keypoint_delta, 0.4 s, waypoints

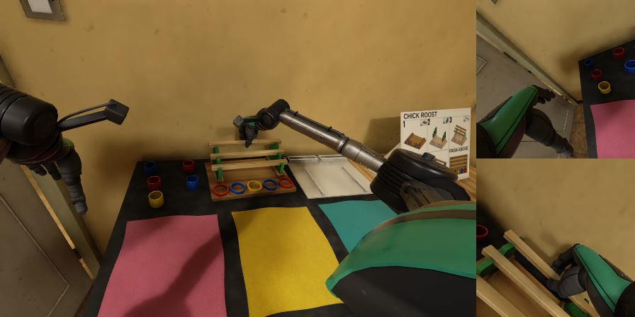R 60 381 671, -3 98 21, -40 -20 89, 11, tips 15 32 125, 21 59 126, 5 57 125, -13 54 122, -27 53 109. L -281 294 294, 0 100 0, 61 0 -79, 96, tips 15 12 123, 21 -106 124, 4 -106 125, -13 -107 122, -28 -104 102. Base. Head -38 28. Camera 1301, 5 56 83, 100 -9 0

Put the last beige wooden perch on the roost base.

R496502514502499485511507466t498520493i500489496m500497498r500496499l500500500 B500500500
